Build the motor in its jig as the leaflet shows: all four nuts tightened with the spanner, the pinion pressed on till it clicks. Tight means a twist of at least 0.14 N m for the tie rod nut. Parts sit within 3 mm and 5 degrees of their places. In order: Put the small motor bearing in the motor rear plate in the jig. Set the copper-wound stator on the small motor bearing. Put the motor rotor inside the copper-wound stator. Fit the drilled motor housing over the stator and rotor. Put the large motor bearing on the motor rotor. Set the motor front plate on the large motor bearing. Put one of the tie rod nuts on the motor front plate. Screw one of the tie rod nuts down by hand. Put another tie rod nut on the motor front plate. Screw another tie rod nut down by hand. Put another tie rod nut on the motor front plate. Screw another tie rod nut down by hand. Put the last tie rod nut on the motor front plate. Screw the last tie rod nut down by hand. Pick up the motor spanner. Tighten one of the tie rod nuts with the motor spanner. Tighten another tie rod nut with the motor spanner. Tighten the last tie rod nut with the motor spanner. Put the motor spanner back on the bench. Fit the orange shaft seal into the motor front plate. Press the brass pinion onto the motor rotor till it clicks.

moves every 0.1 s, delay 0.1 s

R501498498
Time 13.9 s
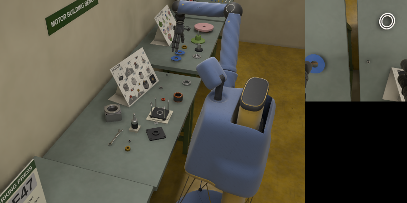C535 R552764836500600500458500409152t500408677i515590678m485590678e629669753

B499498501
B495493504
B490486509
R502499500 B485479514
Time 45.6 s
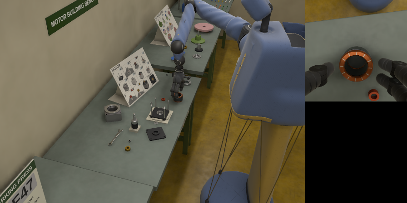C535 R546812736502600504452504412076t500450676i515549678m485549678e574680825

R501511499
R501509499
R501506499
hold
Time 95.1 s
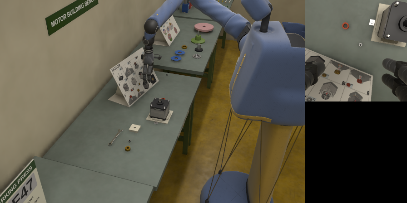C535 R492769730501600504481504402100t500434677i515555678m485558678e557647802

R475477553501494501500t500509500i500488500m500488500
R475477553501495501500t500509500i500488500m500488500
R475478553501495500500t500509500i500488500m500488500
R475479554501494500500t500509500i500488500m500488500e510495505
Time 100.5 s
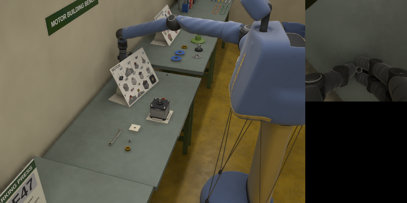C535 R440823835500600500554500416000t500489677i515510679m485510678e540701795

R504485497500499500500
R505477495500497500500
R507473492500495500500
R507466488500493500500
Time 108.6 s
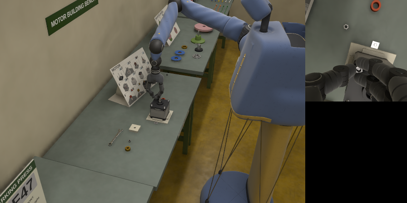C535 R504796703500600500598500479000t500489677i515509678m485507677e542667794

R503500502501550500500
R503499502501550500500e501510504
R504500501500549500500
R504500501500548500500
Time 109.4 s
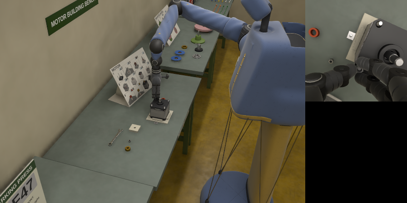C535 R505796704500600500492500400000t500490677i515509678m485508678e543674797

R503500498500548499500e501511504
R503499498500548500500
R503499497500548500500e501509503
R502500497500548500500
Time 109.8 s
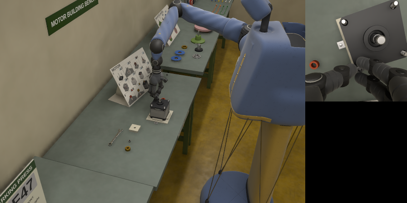C535 R506796704500600500428500430000t500490677i515510678m485508678e544678798

R501499497500548500500
R500499498500535500500e501506502
R500499499500516500500
R500499499
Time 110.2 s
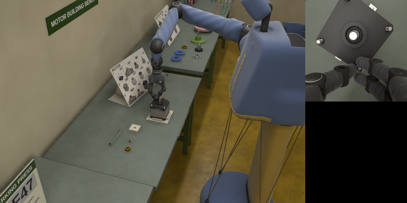C535 R506796703501600500402501480000t500490677i515509678m485507677e544681799

hold
hold
R500499500500497501500t500503499i500498500m500501500
R500498500500493501500t500499499i500502500m500504500e502491501
R500498500501483500500t500495500i500505500m500507501e499479495
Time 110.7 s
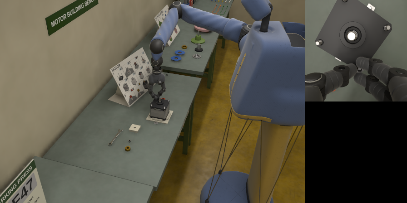C535 R506796703500600500402500481000t500490677i515509678m485507677e544681799

R499498500501470500500t500494500i500506500m500508501e499480495
R499498500500462500500t500495500m500508501
R499498500500458500500i500504501m500506501
R500498501500454500500i500501500m500502500e501494499
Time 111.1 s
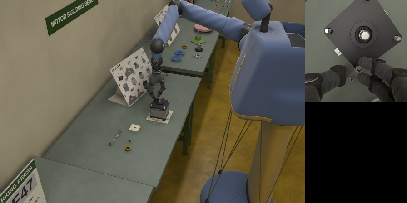C535 R506796703500600500416500445007t500484677i515514678m485514678e543674797

R500498500500452500500m500499500
R499498498500452500500m500499500e500491498
R499499498500452500500i500499500
R499499499501452500500
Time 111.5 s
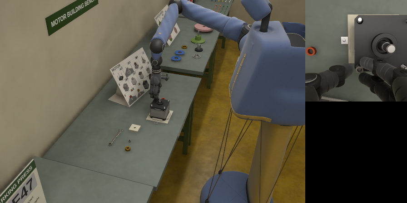C535 R505796704500600500471500404010t500483676i515516678m485515678e543670796

R500499499500452500500e500492497
R499498498500453500500
R500498498500452500500
R500498498500452501500e500493497
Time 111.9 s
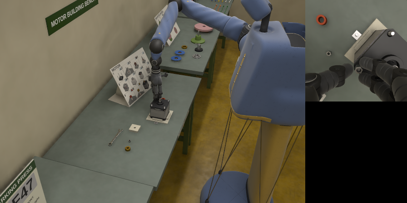C535 R505796704501600500541500409009t500483676i515515678m485515678e543666794

R499498498500453501500
R500499498500455500500e500501500
R501499497500455500500
R501499497500453500500
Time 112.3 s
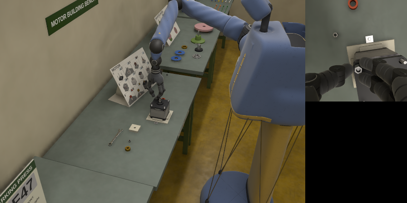C535 R504796703500600500590500456009t500483676i515515678m485515678e542664793

R501498497501452500500
R501499497501451500500e498491495
R501499497500450500500
R502498498500449500500e501490498
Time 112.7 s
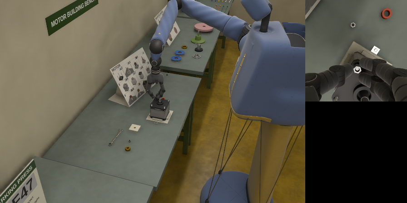C535 R504796702500600501597499525009t500483676i515515678m485515678e541661791

R502499498500450500500
R502499498500450500500e500490496
R502498498500450500500
R502498498500450500500
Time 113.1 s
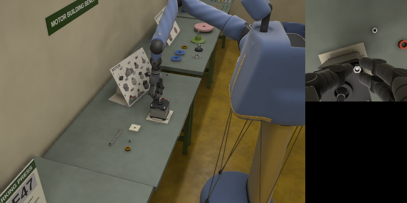C535 R505796702501600501561499579009t500483676i515515678m485515678e541657788

R503499499500450500500e501491497
R502499499500450500500
R502498499500450500500
R503499499500451500500e501491496
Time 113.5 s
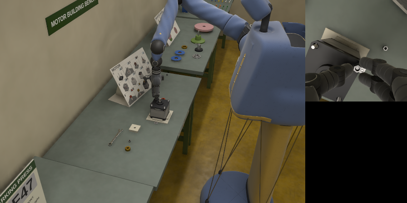C535 R505796702500600501483499598009t500483676i515515678m485515678e541652786

R502500500500452500500
R501500500500461500500
R502500500500480500500
hold
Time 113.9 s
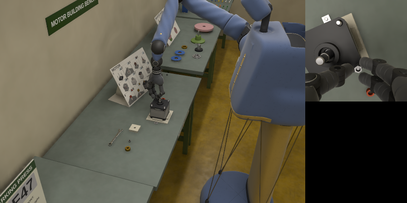C535 R506796702500600501425500566009t500483676i515515678m485515678e541648784

R501499499
hold
hold
R500498498500502500500t500503500i500496500m500497500
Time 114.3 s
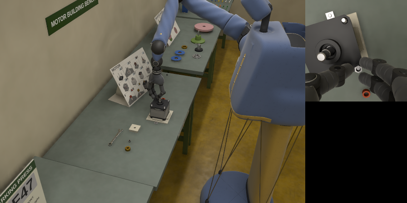C535 R506796702500600500422500562009t500483676i515515678m485515678e541648784

R500498497500507500500t500505500i500495500m500496500
R500499498500523500500i500495500m500495500e499505502
R500499498500539500500t500505500i500495500m500495500
R499499498500547500500t500499500i500496500m500495500
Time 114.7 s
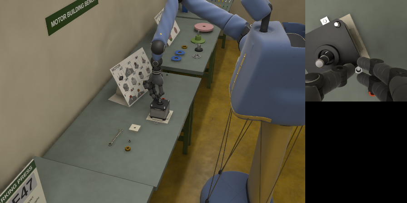C535 R506796702500600500438500579002t500487677i515510678m485512678e541649784

R499499499500548500500t500502499i500498499m500499499e500513507
R499499499500548500500t500504498i500497498m500498498
R499499498500548500500
R499499499501548500500t500506498i500497499m500498499e500511506
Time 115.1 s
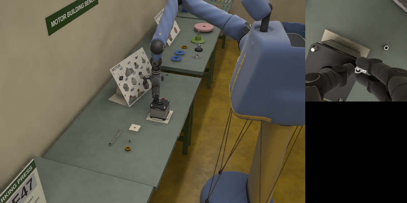C535 R505796701501600500505500600000t500487677i515509678m485510678e541653787

R500499500501548500500
R500498500500549501500e502511507
R500499501500549501500
R500499501500548500500
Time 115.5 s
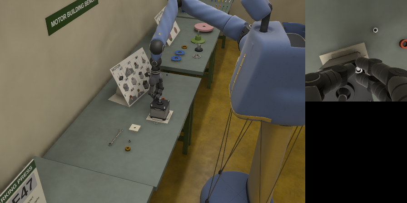C535 R504796702500600500570500572000t500487677i515508678m485510677e541658789

R501499501500548500500e501511505
R501499501500548500500
R501498500500548500500
R502499501500549500500e501509504
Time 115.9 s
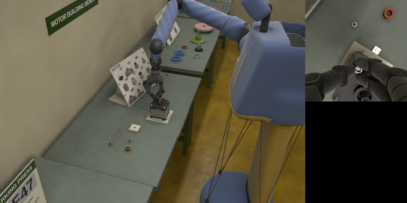C535 R504796702500600500600500508000t500487677i515508678m485510677e542662791

R502499500500548500500
R502498500500548500500
R502499500500548499500
R503499500500548499500e501510504
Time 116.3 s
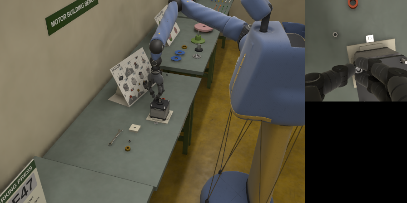C535 R504796703500600500581500441000t500488677i515507678m485510678e542666794

R503499500500548500500
R503498499501548500500
R503498499500548500500e501510503
R503499498500549500500
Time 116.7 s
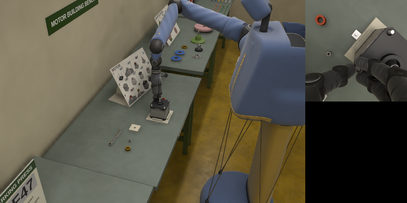C535 R505796703500600501522500402000t500488677i515507678m485511678e543670795

R503499498500548500500e501508503
R502499498500548500500
R502498497500548500500
R502498497500549500500e501510504
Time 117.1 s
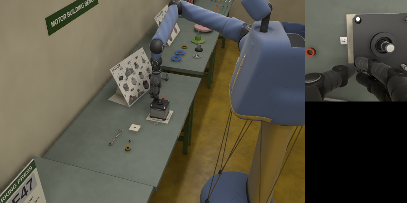C535 R505796703500600501452501412000t500488677i515507678m485511678e543674797

R501499497500549500500
R501499497500548500500e501507503
R501498497500545501500
R500498498500528501500
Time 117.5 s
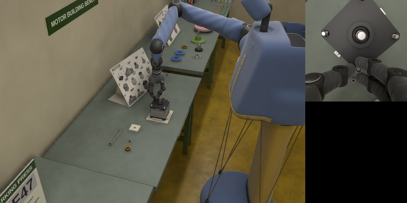C535 R506796703501600500406501465000t500488677i515507678m485510678e543677797

R500499499500511500500
hold
hold
R500497499500495500500e501493500
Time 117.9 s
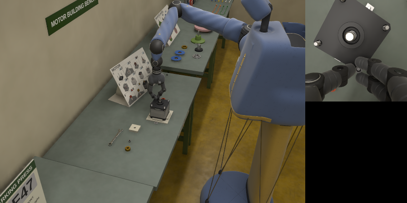C535 R506796703500600501402501482000t500488677i515507678m485510677e543678797

R500496499500489500500t500502499i500501500m500499500e501483498
R500496499500477500500t500499499i500505500m500502500e501479497
R500497500500465501500t500496500i500507501m500505501e502483498
R500498500500458501500t500496500i500507501
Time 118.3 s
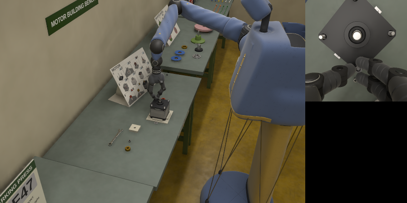C535 R506796703500600500409501459001t500487676i515510678m485511677e543673796

R500499500500455500500i500504500
R500499500500453500500e501493499
R499499500500452500500
R499498499501452500500
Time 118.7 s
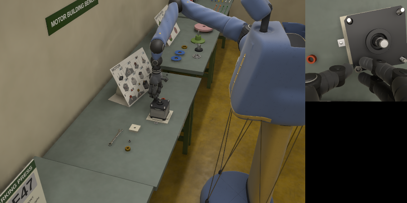C535 R505796703500600500454500411009t500483677i515515678m485515678e543669795

R500499499501452500500e499493497
R500498499500452500500
R499498499500452500500e500491497
R499499499500453500500e500500500
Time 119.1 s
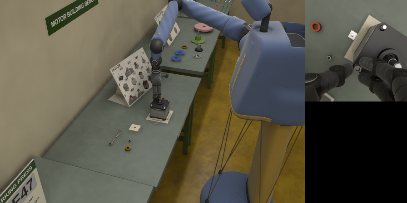C535 R505796703500600500524500403009t500483677i515515678m485515678e543665794

R500498498500455500500
R500499498500456500500
R500498497500454501500
R500499496500453500500e499492496
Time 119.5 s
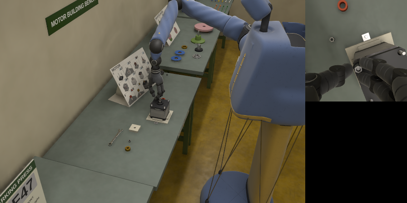C535 R504796703501600500579500439009t500483677i515515678m485515678e542663793

R501499497501452500500e498489493
R501498498501451500500
R501498497500450500500e500492497
R501499498500449500500
